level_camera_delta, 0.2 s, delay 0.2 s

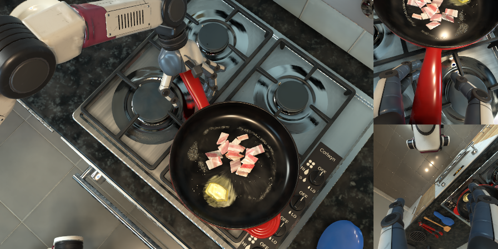R -89 659 -92, 0 100 0, -8 0 100, 126, tips 0 -75 145, 23 74 147, 0 74 147, -23 74 147. L 9 922 364, 24 86 -45, -88 0 -47, 60, tips 0 40 145, 23 -37 147, 0 -38 147, -23 -99 132. Camera 978, 0 95 30, 100 0 0

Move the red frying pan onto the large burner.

R500500500 L506501502500503500499t500499500i500500500m500500500r500497497
